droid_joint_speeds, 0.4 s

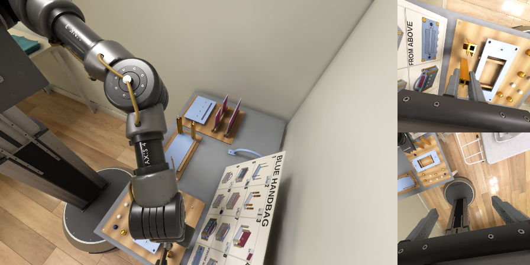R joints 137 27 -95 137 -68 40 -154, 336 -154 516, 0 0 -100, 0 -100 0, 110. L joints 78 -1 -115 51 -63 5 63, 593 81 99, 0 0 -100, -99 -13 0, 18. Torso joints 859. Camera 676 56 735, -29 50 -82, 85 53 2

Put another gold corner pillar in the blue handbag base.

[0.00, 0.00, 0.00, 0.00, 0.00, 0.00, 0.01, 0.00, 0.30, 0.21, 0.22, 0.54, -0.28, -0.05, 0.24, 1.00, 0.002]
